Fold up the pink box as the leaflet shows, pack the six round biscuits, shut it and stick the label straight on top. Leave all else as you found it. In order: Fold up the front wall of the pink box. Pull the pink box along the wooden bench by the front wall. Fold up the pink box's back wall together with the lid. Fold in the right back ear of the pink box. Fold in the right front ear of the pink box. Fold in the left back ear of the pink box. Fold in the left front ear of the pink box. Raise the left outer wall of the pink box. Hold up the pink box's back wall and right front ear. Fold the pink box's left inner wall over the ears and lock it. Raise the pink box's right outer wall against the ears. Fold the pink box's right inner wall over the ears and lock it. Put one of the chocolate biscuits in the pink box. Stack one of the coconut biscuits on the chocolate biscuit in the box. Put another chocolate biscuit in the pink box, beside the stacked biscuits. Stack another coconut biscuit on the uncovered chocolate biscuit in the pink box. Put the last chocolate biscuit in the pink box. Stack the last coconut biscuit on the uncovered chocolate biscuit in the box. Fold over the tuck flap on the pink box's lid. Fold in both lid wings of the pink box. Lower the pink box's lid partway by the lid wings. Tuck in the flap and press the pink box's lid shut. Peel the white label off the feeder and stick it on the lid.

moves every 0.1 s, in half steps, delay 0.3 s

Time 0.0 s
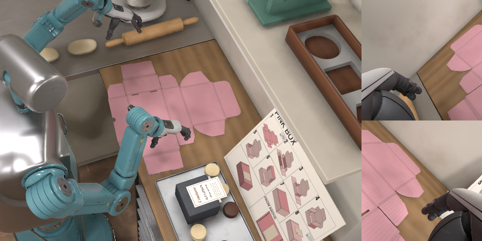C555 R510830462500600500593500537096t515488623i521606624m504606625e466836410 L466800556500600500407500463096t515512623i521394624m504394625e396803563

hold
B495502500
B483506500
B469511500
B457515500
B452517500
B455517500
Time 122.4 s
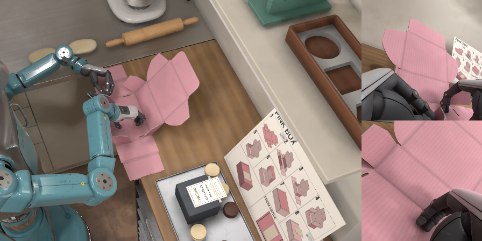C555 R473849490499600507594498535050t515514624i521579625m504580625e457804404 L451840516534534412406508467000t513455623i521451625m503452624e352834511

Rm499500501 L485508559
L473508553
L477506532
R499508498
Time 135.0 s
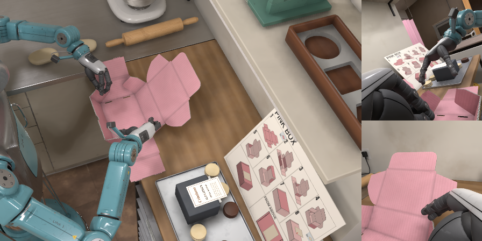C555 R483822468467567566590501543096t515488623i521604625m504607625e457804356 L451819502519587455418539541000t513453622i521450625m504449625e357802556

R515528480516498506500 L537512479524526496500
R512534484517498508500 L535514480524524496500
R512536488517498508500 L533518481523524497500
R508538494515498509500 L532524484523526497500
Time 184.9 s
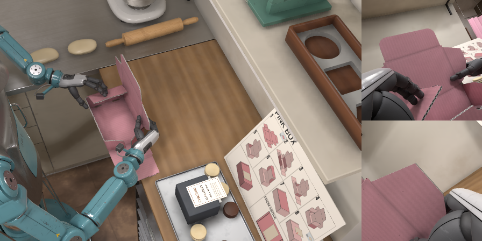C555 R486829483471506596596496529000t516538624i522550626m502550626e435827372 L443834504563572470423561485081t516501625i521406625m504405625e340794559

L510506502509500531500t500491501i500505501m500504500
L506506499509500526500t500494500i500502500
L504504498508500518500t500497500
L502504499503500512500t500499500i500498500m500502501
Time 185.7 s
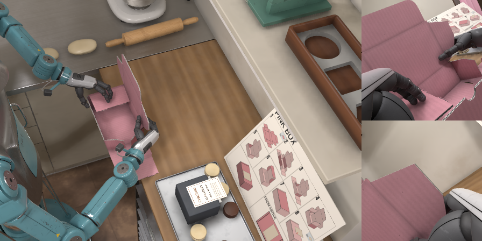C555 R486828483471506596596496529000t516538624i522550625m502550626e435827371 L444836504539589478408538490073t516496625i521412626m504406625e350789562

Rt499526488i497482491m503490494 L501500502501504506500i500496500m500499500
L498496505502510519500t500502500
L499492507501514528500t500502500i500496500
Ri497481490m501489493 L499490507500516530500
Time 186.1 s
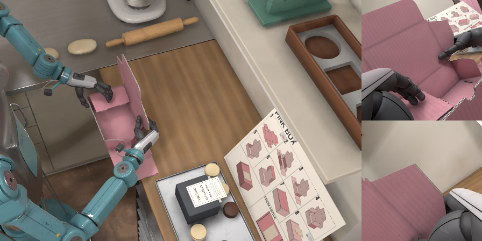C555 R486828483471506596596496529000t516538624i522550625m503550626e435827371 L444836504537590478407536491076t516498625i521410625m504406625e351789562

L499490507502518530500
Ri497481491m499488493 L499492507506520528500
Rt498526488i496482492m497487492 L501492506508520527500m500503500
L502492505509520526500
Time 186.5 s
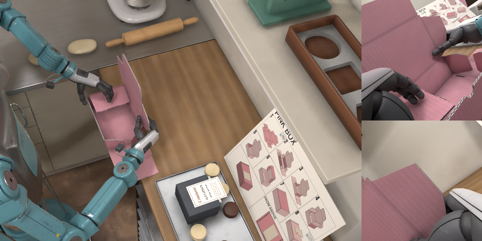C555 R486829483471506596596496529000t516538624i522550625m508550625e435827371 L443834505519595476402520500080t515500625i521406625m504404625e356782565

Rm501489494 L502494505510524522500
Rm502491495 L503498507509528511500m499504501
L502502510507532501500
Rm500489494 L503502512505534498500
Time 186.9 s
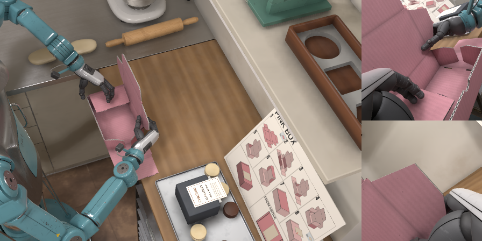C555 R486828483471506596596496529000t516538624i523549625m503550625e435827372 L443832507496598482402500518081t515500625i521406625m504404625e363778565

L503504512505532498500m500503500
L505506511504528494500
Rt500527488m503491495 L504508509503524492500
L504508509500524491500m500501500
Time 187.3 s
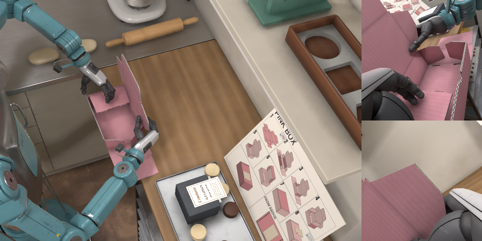C555 R486828483471506596596496529000t516538624i523549625m502550625e435827371 L443832509493599487408499538080t515500625i521406625m504406626e365776566

L504506509500524491500m500499500
L504506509500524491500e499496503
L504506509500522491500
L506508508500522489500m500498501
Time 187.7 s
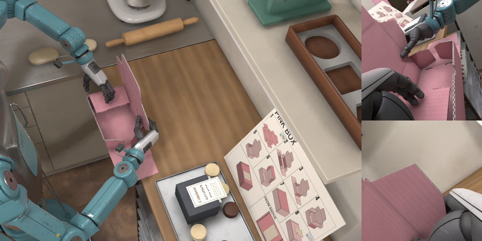C555 R486828483471506596596496529000t516538624i523549625m503550625e435827371 L444833511498599490417504556079t515500625i521406625m504408625e364776566

L506508508500524489500
L506508508498524490500m500498500
L508508508498522490500
Rt499527488i496482491m502490494 L506508508500522491500
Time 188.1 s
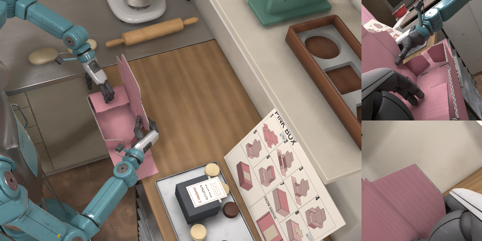C555 R486828483471506596596496529000t516538624i523549625m503550625e436827371 L445834513503599490427509568079t515500625i521406625m504407625e364777566

L505506507501518493500
L503504503500510496500
hold
hold
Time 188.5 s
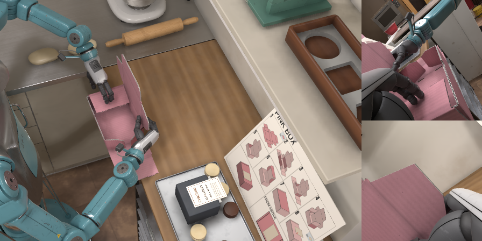C555 R486828483471506596596496529000t516538624i522549625m502550625e436827371 L446835514508599488440515578080t515500625i521406625m504405625e365778565

hold
L503504501501504502500t500496500i500506500m500506500
L504508500502508504500t500490500i500511500m500512500
L506510499502510504500t500490500i500512500m500512500
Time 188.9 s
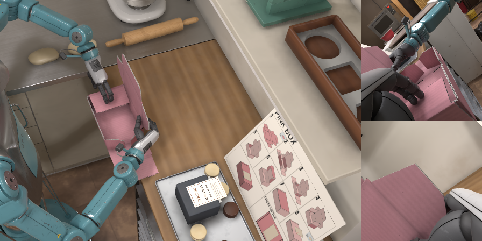C555 R486828483471506596596496529000t516538624i522549625m502550625e436827371 L447836514510599487442516580080t515500625i521406625m504405625e365779565

L507510501503510501500t500490500i500512500m500512500
L507510501503512501500t500491500i500512500m500508500
L506508504503510501500t499491500i500498500m500498500
Ri496481491m503489494 L505508502503510503500t499491500
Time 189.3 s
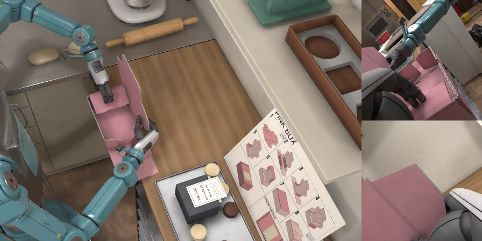C555 R486828483471506596596496529000t516538624i522549625m502550625e436827371 L448837514508599488447514584060t516491625i521418625m504414625e368780564

L507510501503510503500t500491500
L507512501503508503500i500501500m500501500
L504512500505506502500t500500499i500505500m500504500
L504512500507504501500t500500499i500507500
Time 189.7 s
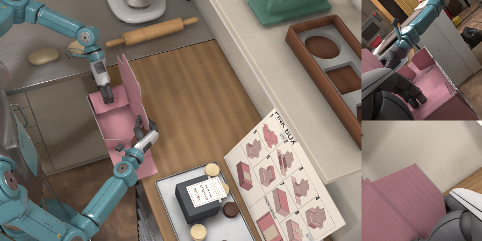C555 R486828483471506596596496529000t515538624i522549625m502549625e436827371 L449839514505599489455512588050t515479625i521416625m504412625e372781563

L504514500508504503500
L504514500506506504500t500497500i500506500m500504500
L504514500506504504500t500497500
L503512501505502502500t500497500i500505500m500504500
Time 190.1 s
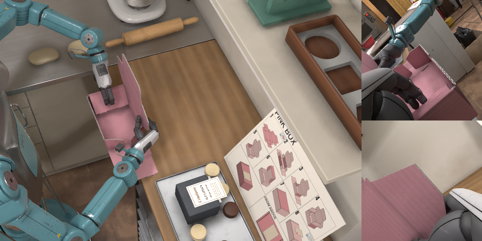C555 R486828483471506596596496529000t515538624i522549625m502549625e436827371 L450841514503600493457508590045t515478624i521421625m504416625e374782562

Rt499527488i496480490m503488493 L501510502507502501500t500497499i500505499m500503499
L499510503505500502500t500497499m500503499
L501510502505500502500t500497500i500504500m500503500
Rm500490494 L499510503505500502500t500498500
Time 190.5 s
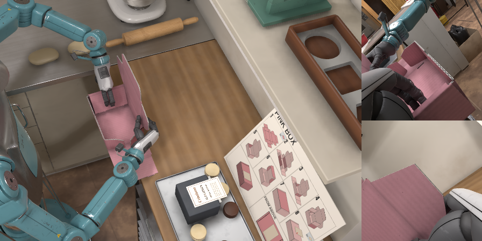C555 R486828483471506596596496529000t515537624i522549625m503549625e436827371 L450843514501600496459504591037t515475624i521425625m504420625e377782562

L499508503505500502500t500498500
L501506502t500497500i499504500m500502500
Rm497491495 Lm500502500
Lm500502500
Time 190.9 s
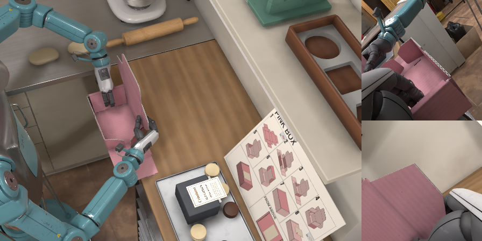C555 R486829483471506596596496529000t516537624i522549625m508549625e436827371 L450844515500600500459500591032t515472624i521427625m504423625e378782561

L500502500t500496499i500505499m500503500
Lt500495499i500506499m500503500
Lt500493499i500506499
Lt501492498i500506499m500503499
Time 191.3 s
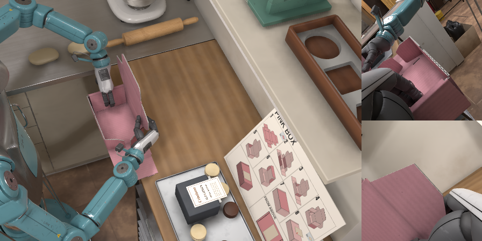C555 R486829483471506596596496529000t516537624i522549625m507549625e436827371 L450845515500600500459500591029t515470624i521429625m504426625e378782561

Lt501491498i500507499m500503499
Lt501490497i500508498m500503499
hold
Rt500527488m498490494 Lt501489497i499507498m500502500
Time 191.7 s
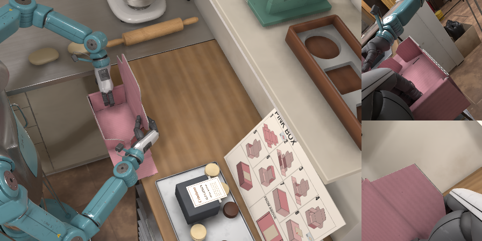C555 R486829483471506596596496529000t516537624i522549625m507549625e436827371 L450845515500600500459500591023t515468623i521432625m504430624e378782561

L502502499t501487496i499508498m500502500
L501502502t501486496i499509498m500502500
Lt501485496i500510498m500502500
L501504502t501485495m500503499
L501504502i500511497
L500506504
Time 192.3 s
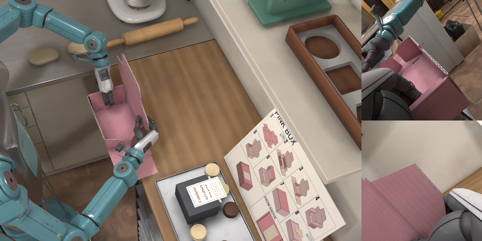C555 R486829483471506596596496529000t516537624i522549625m507549625e436827371 L450845515500600500459500591021t515467623i521432625m504431624e378782561

hold
L500506504
Rt501527488i497481491
hold
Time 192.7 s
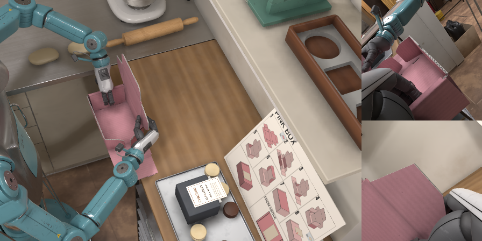C555 R486829483471506596596496529000t516537624i522549625m507549625e436827371 L450845515500600500459500591019t516466623i521433625m504432624e377782561

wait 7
Rt502528488m498489494 L500506504497500499500t501483494i499514496m500505499e498496501
L500506504495500498500t503473488i499521493m500508497
L501504506492500497500t503472487i499522492m500509497
L501504506491500495500t503472487
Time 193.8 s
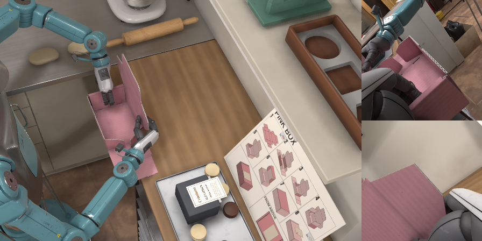C555 R486829483471506596596496529000t516537624i521549625m507549625e436827371 L450845516501600498459502591019t516466623i521432625m504432624e377782561

L502502504491500495500
L502500499492500497500m500506498
L503498497495500498500t502478490i499515495m500504499
Lt502477490
